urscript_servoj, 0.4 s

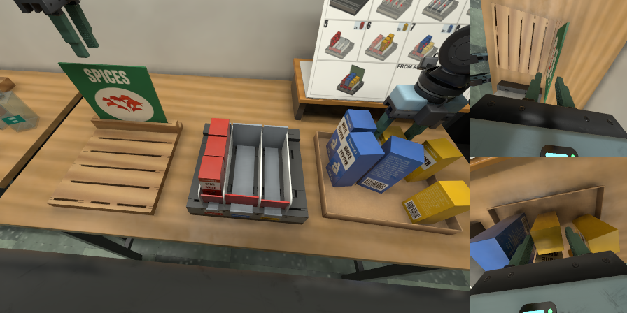R joints 138 53 -116 95 101 -79 39, 539 -338 926, 0 0 -100, -1 -100 0, 64. L joints 142 45 -97 76 -76 103 -58, 574 333 1089, 0 0 -100, 100 0 0, 28. Torso joints 390. Base. Camera 192 6 1283, 58 5 -81, 8 -100 0
servoj([2.4086, 0.9215, -2.0230, 1.6497, 1.7616, -1.3869, 0.6730]) # right
rq_move(107) # right
servoj([2.4741, 0.7786, -1.7010, 1.3230, -1.3254, 1.7957, -1.0199]) # left
rq_move(190) # left
set_torso([0.390])
set_base([0.000, 0.000, 0.0000])

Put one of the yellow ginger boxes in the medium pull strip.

servoj([2.4091, 0.9219, -2.0227, 1.6494, 1.7619, -1.3879, 0.6722]) # right
rq_move(155) # right
set_base([0.000, 0.000, -0.0003])
